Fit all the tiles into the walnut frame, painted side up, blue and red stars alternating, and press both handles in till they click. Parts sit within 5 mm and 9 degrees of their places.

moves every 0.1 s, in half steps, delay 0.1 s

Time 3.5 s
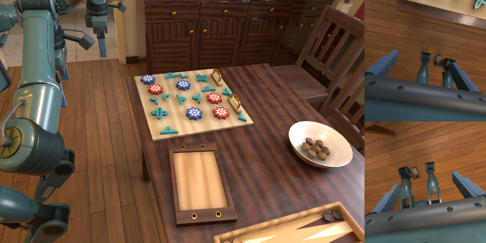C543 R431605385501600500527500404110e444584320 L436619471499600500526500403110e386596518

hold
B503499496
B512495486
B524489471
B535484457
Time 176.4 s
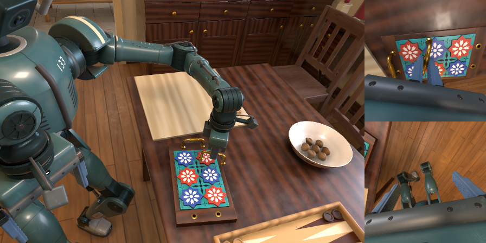C543 R454605305500600500447500415110e409574250 L536652372499600501483501401010e510606445

L482502368498470499500
L485504381498472499500
L487512400498478499500
L492520430498484499500
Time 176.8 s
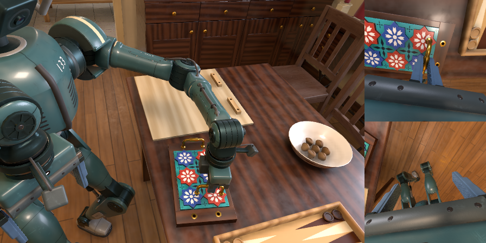C543 R454605304500600500447500415110e409574250 L531653346499600501505501400010e511607419

L495520455498490499500
L499516476500494500500
L500512490
L501508498
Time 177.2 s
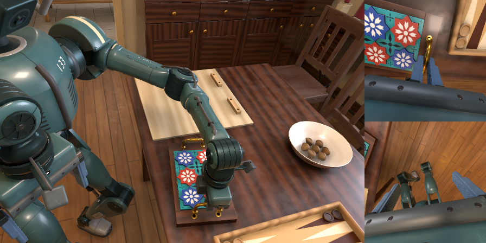C543 R454605304500600500447500415110e409574250 L530657337500600501512501401010e508609408

L500504500
hold
L500500500
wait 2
L502504501
L502508501498498499500
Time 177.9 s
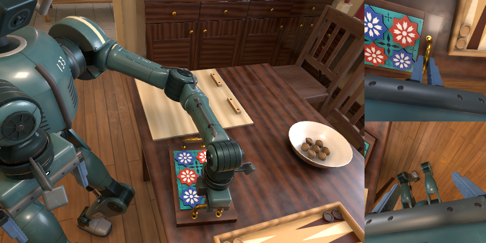C543 R454605304500600500447500415110e409574250 L530658336500600501511501401010e508609408

L500512500
L500512500500500500500e500498503
L500510500
L500506500
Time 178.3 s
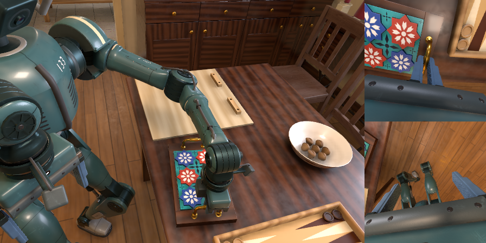C543 R454605305500600500447500415110e409574250 L530660337500600501512501401010e508610408

L500504500
hold
hold
hold
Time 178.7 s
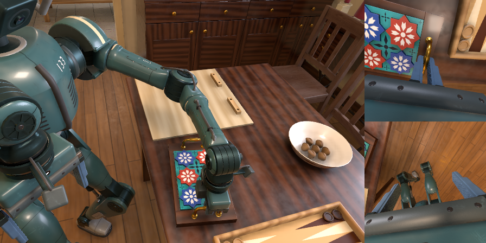C543 R454605304500600500447500415110e409574250 L530661337500600500512500401010e508610408

L500506500
L500514500
L500514500
L500510500
hold
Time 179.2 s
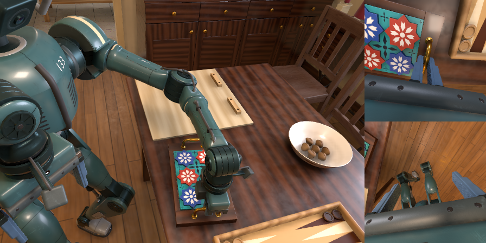C543 R454604305501600500447500415110e409574250 L530662337500600500512501401010e508610408

hold
L500502500
L500496500
hold
L500494500
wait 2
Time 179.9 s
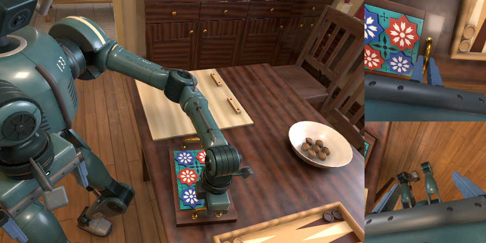C543 R454605304500600500447500415110e409574250 L530662337500600500512501401010e508611408

L500496500500500500535
hold
L500496500
hold
hold
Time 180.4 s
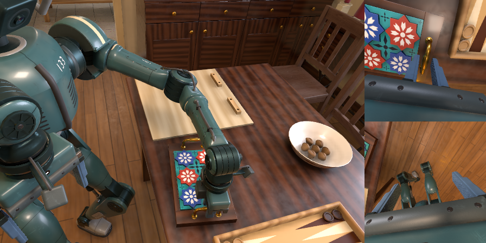C543 R454604305501600500447500415110e409574250 L530661337500600500512500401030e508610408

hold
hold
hold
L500488500
L500468500
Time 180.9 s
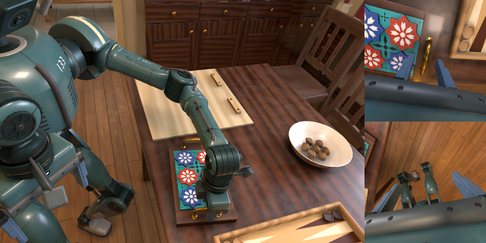C543 R454605304500600500447500415110e409574250 L530661337500600501512501401045e508610408

L499444504
L499424514
L497410523
L495406529
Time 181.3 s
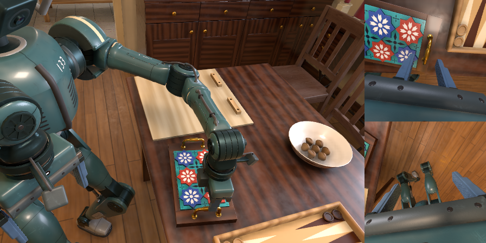C543 R454605304500600500447500415110e409574250 L530648339500600500512500401045e509606409

L495420529e510452523
L497442523e507452523
L498464516e506466515
Le501484506
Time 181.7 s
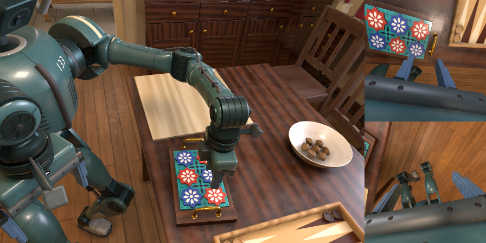C543 R454604305500600500447500415110e409574250 L529632344500600500512500401045e511596414

hold
hold
L500500500
hold
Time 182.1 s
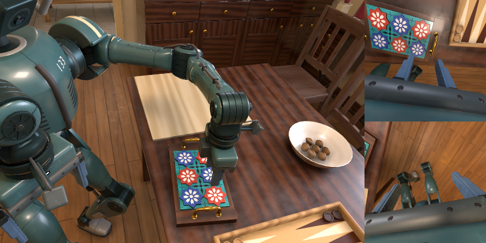C543 R454605304500600500447500415110e409574250 L529632344500600501512501401045e511594415

hold
hold
hold
hold
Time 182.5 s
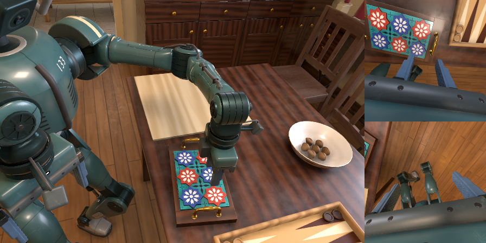C543 R454605304500600500447500415110e409574250 L529632345500600501512501401045e511594415

hold
hold
hold
hold
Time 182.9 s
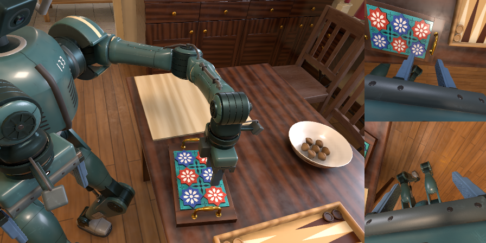C543 R454605304500600500447500415110e409574250 L529632345500600501512501401045e511594415

done
